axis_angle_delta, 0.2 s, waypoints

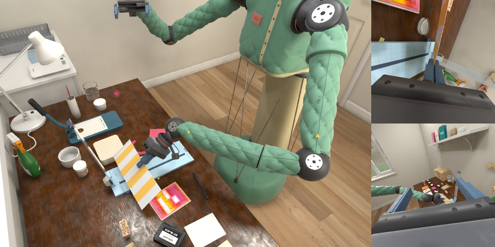R 688 -207 553, 39 92 -7, 92 -39 0, 110. L 866 152 100, 81 0 -59, 59 0 81, 2. Camera 1050 820 944, -38 -63 -68, -86 51 0

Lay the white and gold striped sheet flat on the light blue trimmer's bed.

right position: 0.0 0.0 0.0; rotation: -0.78 -0.63 -0.08 0.1
left position: 0.7 0.1 -1.9; rotation: -0.76 0.65 0.01 0.5; gripper: 0.0
